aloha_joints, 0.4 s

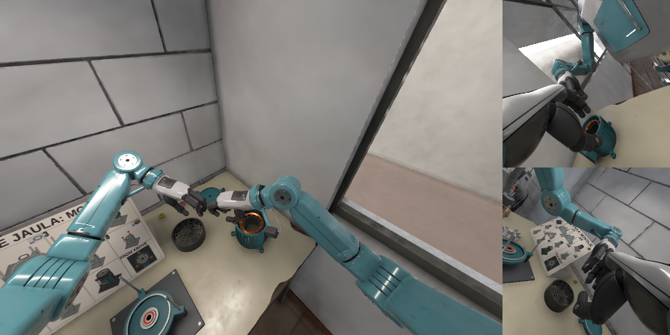R joints 38 13 -43 104 58 -63 -23, 434 72 994, 10 37 -93, 24 89 38, 9, tips 17 30 107, 18 65 108, 6 43 74. L joints 45 26 -19 77 95 -103 -75, 458 164 995, -10 -36 -93, 24 89 -38, 46, tips 15 -16 124, 21 -77 125, 4 -78 125. Torso joints 364. Base. Camera 136 -4 1431, 77 -3 -63, -4 -100 0
[0.783, 0.450, -0.336, 1.336, 1.663, -1.792, -1.312, 0.48, 0.015, -0.016, 0.124, 0.021, -0.077, 0.125, 0.004, -0.078, 0.125, 0.671, 0.223, -0.747, 1.813, 1.007, -1.092, -0.402, 0.10, 0.017, 0.030, 0.107, 0.018, 0.065, 0.108, 0.006, 0.043, 0.074, 0.364, 0.000, 0.000, 0.000]

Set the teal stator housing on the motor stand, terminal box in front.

[0.778, 0.452, -0.333, 1.343, 1.664, -1.790, -1.311, 0.48, 0.015, -0.016, 0.124, 0.021, -0.077, 0.125, 0.004, -0.078, 0.125, 0.671, 0.222, -0.749, 1.815, 1.003, -1.094, -0.399, 0.09, 0.017, 0.029, 0.106, 0.017, 0.065, 0.108, 0.006, 0.043, 0.074, 0.364, 0.034, -0.023, -0.170]
